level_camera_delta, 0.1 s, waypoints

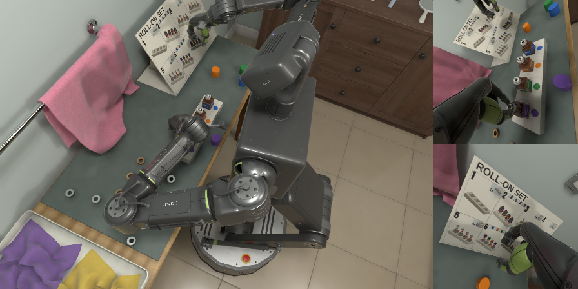R -19 854 953, 0 100 -1, -77 1 64, 33, tips 15 23 124, 23 71 125, 6 71 125, -10 41 66, -21 39 60. L -64 938 561, -17 98 -6, 30 0 -95, 4, tips 15 -33 126, 16 -61 127, 7 -44 67, -10 -42 60, -21 -41 54. Base. Camera 1836, 5 87 49, 100 -6 0

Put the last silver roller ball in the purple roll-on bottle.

R500500500500499501501t500500500i500500500m500500501r500500500l500499500 L500500500500500500514t500514499i499486498m500500502r500500501l500501502 B499500500
